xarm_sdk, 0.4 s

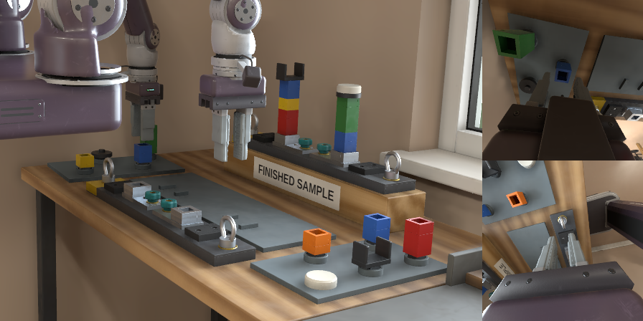R 300 -218 179, 0 0 -100, -100 8 0, 24. L 454 380 92, 1 0 -100, -9 -100 0, 48. Base. Camera -398 -1258 448, 56 80 -22, 83 -56 4
right.set_servo_cartesian([300.4, -218.3, 179.2, -179.9, 0.0, -94.9])
right.set_gripper_position(221)
left.set_servo_cartesian([453.9, 379.6, 92.1, 179.8, -0.4, -5.1])
left.set_gripper_position(433)
base.move(0.0, 0.0, 0.0)

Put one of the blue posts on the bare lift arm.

right.set_servo_cartesian([300.4, -218.3, 179.3, -179.9, 0.0, -94.9])
left.set_servo_cartesian([454.6, 378.2, 90.5, 179.7, -0.4, -5.1])
base.move(0.1, -0.1, 0.0)
